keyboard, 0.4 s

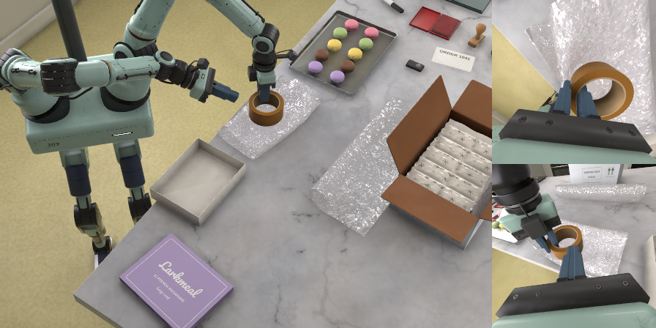R -34 1380 1314, 89 45 -10, -11 0 -99, 0. L 54 1439 1375, -1 100 0, 19 0 -98, 16. Camera 2392, 0 79 61, 100 0 0

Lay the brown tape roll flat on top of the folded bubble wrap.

R> d33 f15 w15 L> x16
